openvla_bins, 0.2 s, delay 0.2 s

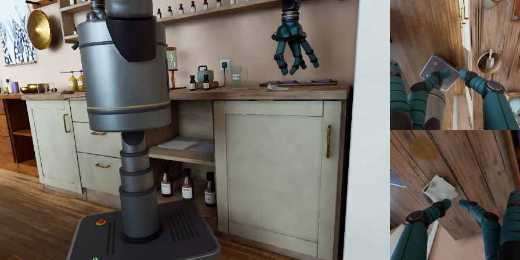R 483 -312 1389, 4 98 20, 88 -13 46, 20, tips 0 -26 232, 37 158 212, 0 23 235, -37 164 207. L -567 -490 1656, 5 98 20, 61 -19 77, 22, tips 0 27 232, 37 -160 210, 0 -24 234, -37 -164 207. Camera 992, -5 -98 -20

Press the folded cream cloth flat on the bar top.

127 128 128 129 155 134 26 128 128 128 128 127 129 128 128 128 128 128 128 128 128 128 128 128 128 28 128 128 128 128 128 128 128 128 128 128 128 128
